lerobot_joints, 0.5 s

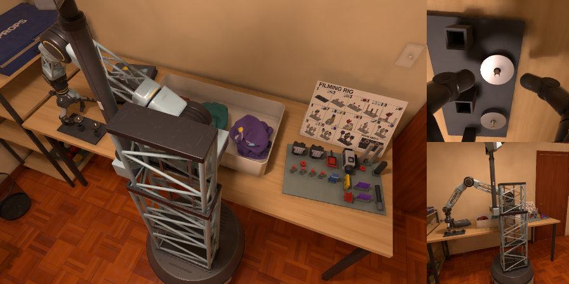R joints -86 61 -11 80 15 41 70, 205 773 52, 0 1 -100, 100 -2 0, 58, tips 0 -42 165, 30 124 157, 0 40 167, -30 125 157. Torso joints 580. Base. Camera -507 -310 1181, 57 22 -79, 36 -93 0
{"j1.pos": -86.2, "j2.pos": 60.5, "j3.pos": -11.1, "j4.pos": 79.7, "j5.pos": 14.8, "j6.pos": 40.8, "j7.pos": 70.4, "grip.pos": 38, "thumb_x.pos": 0.0, "thumb_y.pos": -41.7, "thumb_z.pos": 165.1, "index_x.pos": 30.3, "index_y.pos": 124.4, "index_z.pos": 157.1, "middle_x.pos": 0.0, "middle_y.pos": 39.9, "middle_z.pos": 167.5, "ring_x.pos": -30.3, "ring_y.pos": 124.6, "ring_z.pos": 156.8, "t1.pos": 580.0, "forward.pos": 0.0, "left.pos": 0.0, "turn_left.pos": 0.0}

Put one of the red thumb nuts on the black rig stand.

{"j1.pos": -86.6, "j2.pos": 58.5, "j3.pos": -11.4, "j4.pos": 80.2, "j5.pos": 14.4, "j6.pos": 42.5, "j7.pos": 70.7, "grip.pos": 32, "thumb_x.pos": 0.0, "thumb_y.pos": -36.5, "thumb_z.pos": 157.9, "index_x.pos": 30.3, "index_y.pos": 123.6, "index_z.pos": 157.5, "middle_x.pos": 0.0, "middle_y.pos": 34.7, "middle_z.pos": 160.3, "ring_x.pos": -30.3, "ring_y.pos": 124.5, "ring_z.pos": 156.9, "t1.pos": 580.1, "forward.pos": 0.0, "left.pos": 0.0, "turn_left.pos": 0.0}
